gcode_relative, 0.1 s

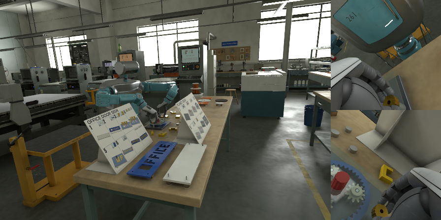R 489 -112 63, 1 8 -100, 98 20 2, 17, tips 15 30 124, 22 64 125, 4 61 125. L 454 56 64, 2 0 -100, 90 43 2, 17, tips 17 -31 124, 22 -62 125, 4 -63 124. Base. Camera 1463 -1293 518, -57 79 -23, 82 57 -6

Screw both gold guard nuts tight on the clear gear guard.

T1 G91 G1 X-0.4 Y-0.1 Z0.1 A0.0 B0.7 C-7.6 S2.4
T2 G91 G1 X0.2 Y0.4 Z-0.1 A0.1 B-0.1 C-7.6 S2.1
T2 M100 (thumb) -0.1 -1.2 -0.1
